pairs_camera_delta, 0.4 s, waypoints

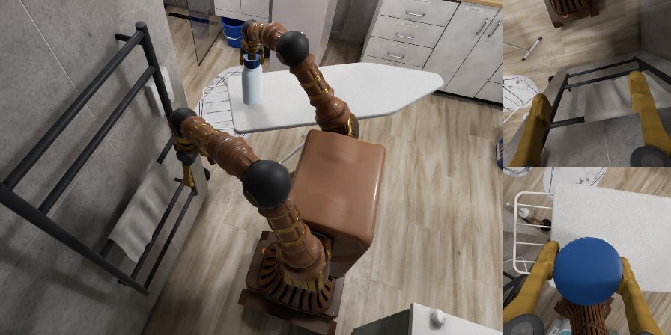R 1 -450 1317, 1 16 99, 100 0 0, 70. L -167 0 951, 0 54 84, -33 80 -51, 100. Camera 2017, 0 -53 -85

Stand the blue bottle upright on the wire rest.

R: position x=-88 y=-4 z=+0 rotation rx=+0.3 ry=-15.7 rz=-24.4 grip=-10 | L: position x=+0 y=+1 z=-1 rotation rx=+0.1 ry=-0.1 rz=+0.0
